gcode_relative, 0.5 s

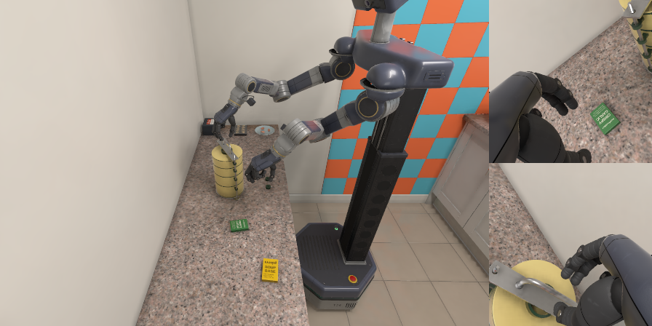R 604 27 309, -1 0 -100, 88 47 -1, 29, tips 15 26 124, 24 69 125, 6 69 126, -10 40 66, -21 39 59. L 452 252 251, 0 0 -100, -100 0 0, 51, tips 15 -14 124, 24 -79 125, 7 -80 125, -10 -40 66, -21 -39 60. Base. Camera 474 1012 872, 4 -81 -58, -100 -3 -3

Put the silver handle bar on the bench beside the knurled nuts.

T1 G91 G1 X0.3 Y-1.3 Z-13.9 A0.0 B-0.5 C-0.5 S21.4
T1 M100 (thumb) -0.1 4.9 0.1
T1 M100 (index) 0.0 -1.9 0.0
T1 M100 (middle) 0.0 -3.5 -0.5
T2 G91 G1 X0.0 Y0.1 Z0.0 A0.0 B0.0 C0.0 S51.1
